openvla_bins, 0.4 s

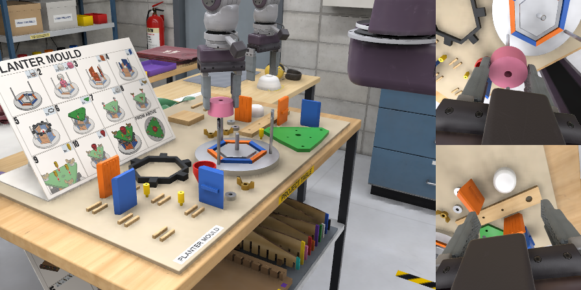R 137 -219 1388, -1 92 39, 73 -25 63, 94. L 7 -94 993, 0 92 39, 98 -8 19, 53. Base. Camera 467, 0 -93 -38

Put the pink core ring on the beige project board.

141 104 109 128 128 128 255 93 173 75 128 128 128 118 128 128 128
